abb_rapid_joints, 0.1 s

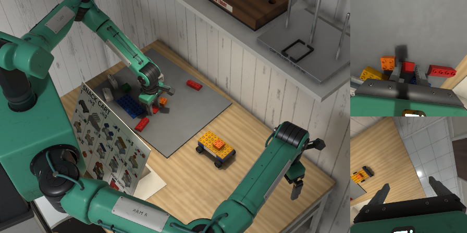R joints 96 55 -93 83 -87 93 -152, 655 -412 321, 0 0 -100, 0 -100 0, 110. L joints 81 48 -119 105 72 -58 6, 502 261 21, 0 0 -100, -85 -52 0, 38. Torso joints 728. Base. Camera 116 -1002 1580, 22 59 -78, 90 -42 -6
T_ROB_R: MoveAbsJ [96.3,55.1,-93.0,83.0,-86.8,92.5,-152.2], vmax, fine, tool0;
T_ROB_R: g_MoveTo 110.0;
T_ROB_L: MoveAbsJ [80.7,47.6,-118.9,105.2,72.3,-57.5,5.7], vmax, fine, tool0;
T_ROB_L: g_MoveTo 37.5;
Set_torso [728.5];
Set_base [0.0,0.0,0.0];

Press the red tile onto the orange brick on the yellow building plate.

T_ROB_L: g_MoveTo 0.0;
Set_base [-0.1,0.0,0.0];
